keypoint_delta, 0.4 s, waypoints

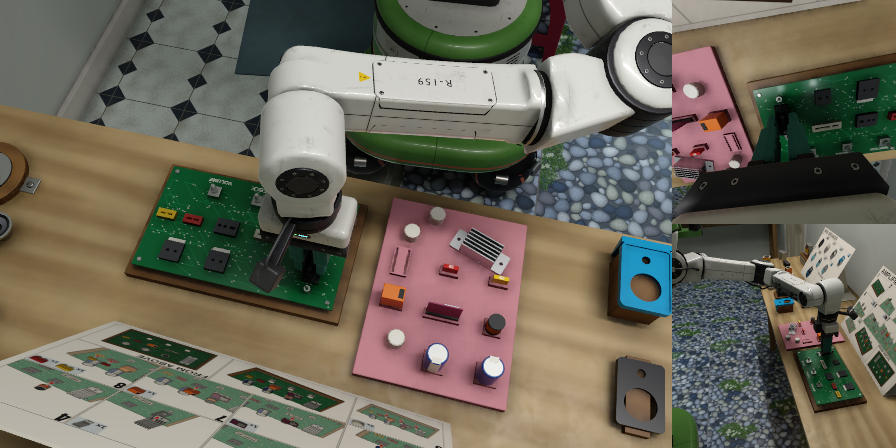R -33 661 301, 0 100 -1, -97 0 24, 15. Camera 1499, -1 89 46, 100 1 0

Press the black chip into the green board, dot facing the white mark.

R501505499486501506516501499
